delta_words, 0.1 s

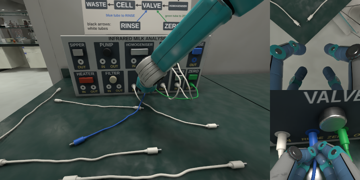R 48 220 485, 1 59 81, 71 57 -42, 0, tips 0 -1 121, 6 0 124, 0 8 122, -9 0 122. L -319 -54 137, 0 100 0, 100 0 8, 40, tips 0 27 123, 27 0 123, 0 -27 123, -27 0 123. Base. Head -5 26. Camera 279, 0 44 90, 100 0 0

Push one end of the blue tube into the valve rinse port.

R up 1 away 2t500519485i466500470m500471475r528500477 L right 0 tipaway 0 open 1t500500500i500500500m500500500r500500500 E499500
